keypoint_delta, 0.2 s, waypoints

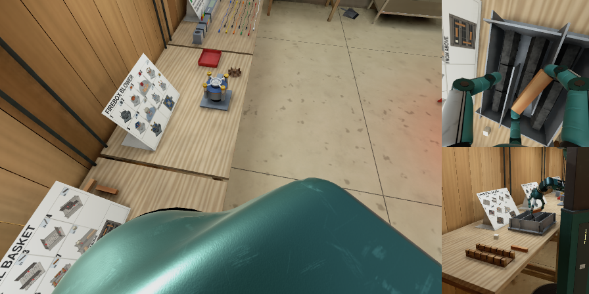R -238 718 -16, -27 95 15, 84 31 -45, 94, tips 0 -37 153, 56 33 152, -55 32 153. Base. Camera 855, 0 86 52, 100 0 0

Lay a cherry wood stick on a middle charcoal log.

R523502490501504472488495510t500501500i491495501m509495500 B500500500
